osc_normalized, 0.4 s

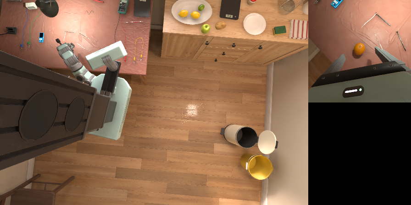R 385 596 830, 18 39 -90, 91 -42 0, 110. Base. Camera 49 -254 2251, 5 2 -100, 24 -97 0

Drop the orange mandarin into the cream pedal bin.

[0.024, 0.060, -0.119, 0.000, 0.000, 0.000, -0.67, 0.000, 0.000, 0.000]
